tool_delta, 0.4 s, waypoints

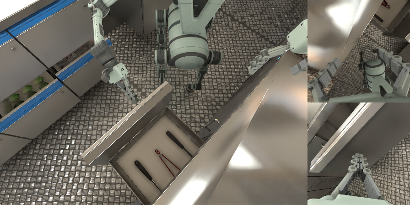R -80 627 260, 52 56 -64, -74 67 -2, 0. L 358 392 255, 0 100 0, -100 0 1, 116. Camera 1372, 1 93 37, 100 -1 0

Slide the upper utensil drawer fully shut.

R504502538500501499500 L500500500500500500500
